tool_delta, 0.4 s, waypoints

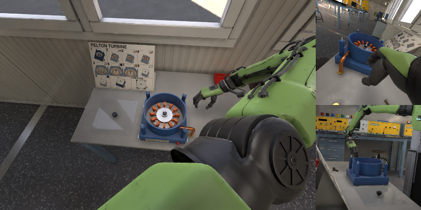R 241 624 392, -15 96 -24, -98 -12 15, 44, tips 15 17 124, 23 76 125, 6 76 125, -10 40 66. Base. Head -37 57. Camera 767, 0 84 54, 100 0 0

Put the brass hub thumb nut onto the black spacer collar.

R517404591511471528501t500500500r500500500 B500500500
